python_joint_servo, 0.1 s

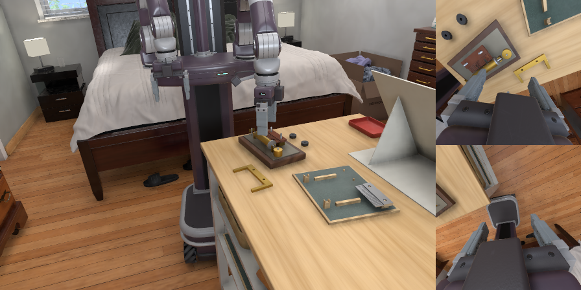R joints -15 3 27 119 0 31 15, 336 -114 184, 0 0 -100, 0 -100 0, 94. L joints -1 37 23 75 0 45 67, 531 177 136, 1 0 -100, 91 -42 1, 94. Torso joints 702. Base. Camera 1370 23 505, -89 0 -45, 4 100 -7
right.servo_j([-0.267, 0.049, 0.479, 2.081, 0.001, 0.534, 0.266])
right.gripper.move(0.094)
left.servo_j([-0.024, 0.642, 0.398, 1.302, 0.002, 0.792, 1.162])
left.gripper.move(0.094)
torso.move(0.702)
base.move(0.000, 0.000, 0.000)

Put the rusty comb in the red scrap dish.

right.servo_j([-0.268, 0.050, 0.479, 2.080, -0.001, 0.533, 0.268])
left.servo_j([0.035, 0.495, 0.488, 1.487, 0.005, 0.675, 1.468])
